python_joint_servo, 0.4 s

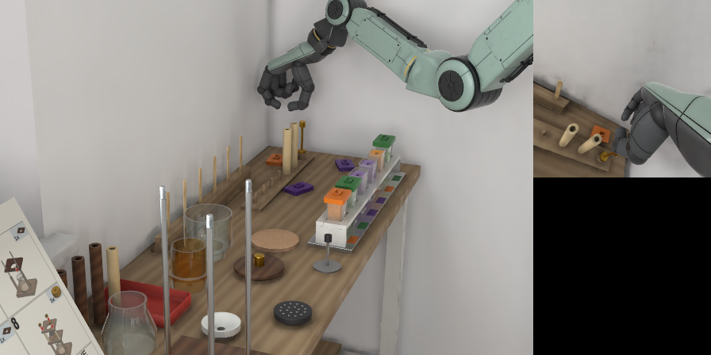R joints -20 36 74 15 -74 -23, 727 305 124, 2 2 -100, 73 69 3, 6, tips 23 38 129, 24 74 131, 8 52 89, -14 48 80. Torso joints 653. Base. Camera -1054 955 681, 88 -30 -35, -32 -95 1
arm.servo_j([-0.341, 0.622, 1.296, 0.268, -1.299, -0.404])
arm.gripper.move(0.006)
arm.move_thumb(0.023, 0.038, 0.129)
arm.move_index(0.024, 0.074, 0.131)
arm.move_middle(0.008, 0.052, 0.089)
arm.move_ring(-0.014, 0.048, 0.080)
torso.move(0.653)
base.move(0.000, 0.000, 0.000)

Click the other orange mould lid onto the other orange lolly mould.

arm.servo_j([-0.345, 0.624, 1.277, 0.268, -1.272, -0.406])
arm.move_ring(-0.014, 0.048, 0.079)
